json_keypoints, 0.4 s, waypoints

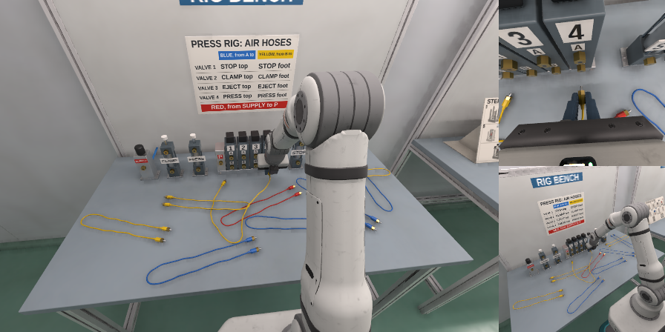R 640 -7 862, 42 0 -91, -1 -100 0, 13. Base. Head -6 40. Camera 8 141 1431, 76 -8 -64, -10 -99 0
{"arm": {"points": [588.9, -6.3, 971.1, 640.0, 9.6, 862.4, 639.7, -23.2, 862.5]}, "base": [0.0, 0.0, 0.000], "head": [-0.103, 0.697]}

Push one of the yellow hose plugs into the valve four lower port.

{"arm": {"points": [607.3, -13.1, 964.2, 658.1, -2.8, 855.6, 658.1, -22.8, 855.5]}, "base": [0.2, 0.0, 0.001], "head": [-0.102, 0.698]}
